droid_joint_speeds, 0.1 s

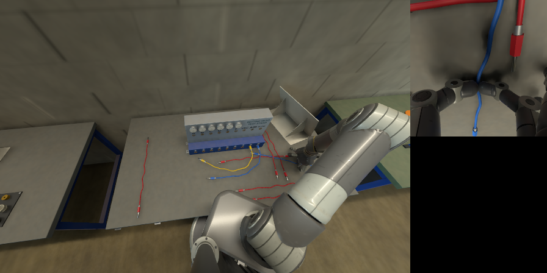R joints 22 55 0 99 -31 21 -17, 596 -258 809, 10 -19 -98, 97 24 6, 0, tips 0 -13 159, 30 112 167, 0 9 162, -30 110 168. Torso joints 840. Base. Head 24 56. Camera 5 185 1697, 51 22 -83, 40 -92 0

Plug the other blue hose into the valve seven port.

[0.00, 0.00, 0.00, 0.00, 0.00, 0.00, 0.00, 1.00, 0.000, -0.052, 0.010, 0.000, 0.033, -0.029, 0.000, 0.050, 0.010, 0.000, 0.028, -0.018, 0.000, 0.000, 0.000, 0.00, 0.00, 0.00]
